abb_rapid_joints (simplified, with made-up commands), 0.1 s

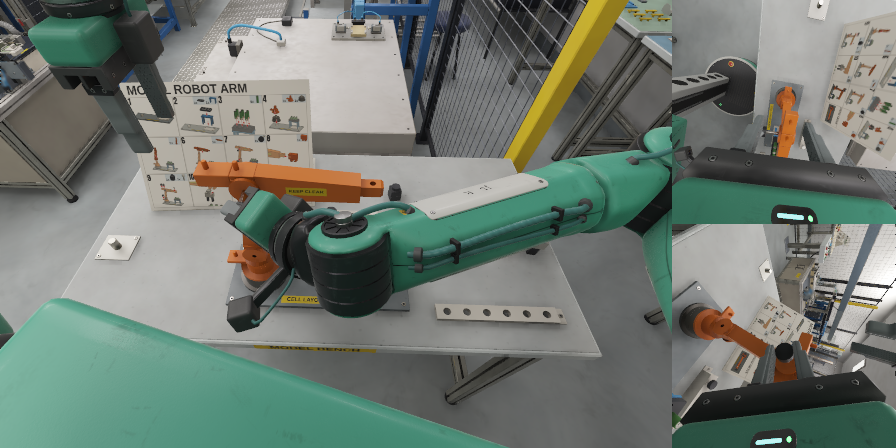R joints 87 4 -92 130 23 -63 -32, 347 228 292, 37 83 -41, -13 48 87, 26. L joints 117 71 -80 129 -60 111 -12, 371 327 402, 0 0 -100, 97 25 0, 58. Torso joints 659. Base. Head 17 52. Camera 126 24 623, 59 18 -79, 29 -96 0
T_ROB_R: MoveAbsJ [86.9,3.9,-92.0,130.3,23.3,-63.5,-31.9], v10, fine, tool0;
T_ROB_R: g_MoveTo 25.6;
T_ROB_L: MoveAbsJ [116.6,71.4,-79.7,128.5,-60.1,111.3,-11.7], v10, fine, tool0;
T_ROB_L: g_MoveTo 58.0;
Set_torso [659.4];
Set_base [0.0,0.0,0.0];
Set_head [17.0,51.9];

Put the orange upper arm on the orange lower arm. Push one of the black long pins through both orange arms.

T_ROB_R: MoveAbsJ [86.9,4.1,-92.0,129.9,23.3,-62.8,-32.2], v40, fine, tool0;
T_ROB_R: g_MoveTo 0.1;
Set_head [16.9,51.9];
